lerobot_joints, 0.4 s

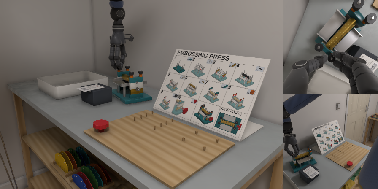R joints 90 3 -121 78 -60 5 -43, 788 111 162, 0 0 -100, -87 -50 0, 13, tips 0 -20 176, 15 15 177, -15 18 178. Torso joints 947. Base. Camera 107 -975 389, 58 76 -29, 79 -61 0
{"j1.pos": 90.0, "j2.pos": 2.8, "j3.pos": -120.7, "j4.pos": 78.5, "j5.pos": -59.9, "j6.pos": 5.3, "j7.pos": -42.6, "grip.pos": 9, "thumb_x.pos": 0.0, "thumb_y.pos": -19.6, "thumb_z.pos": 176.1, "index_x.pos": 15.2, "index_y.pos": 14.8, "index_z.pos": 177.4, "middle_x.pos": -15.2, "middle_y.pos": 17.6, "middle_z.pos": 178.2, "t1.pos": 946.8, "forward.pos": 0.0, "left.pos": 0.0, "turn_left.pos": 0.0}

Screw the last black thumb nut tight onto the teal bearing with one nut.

{"j1.pos": 85.0, "j2.pos": 5.1, "j3.pos": -112.1, "j4.pos": 76.8, "j5.pos": -67.0, "j6.pos": -0.2, "j7.pos": 0.6, "grip.pos": 0, "thumb_x.pos": 0.0, "thumb_y.pos": -10.4, "thumb_z.pos": 172.7, "index_x.pos": 15.2, "index_y.pos": 10.0, "index_z.pos": 176.0, "middle_x.pos": -15.2, "middle_y.pos": 8.4, "middle_z.pos": 174.7, "t1.pos": 947.4, "forward.pos": 0.0, "left.pos": -0.1, "turn_left.pos": 0.0}
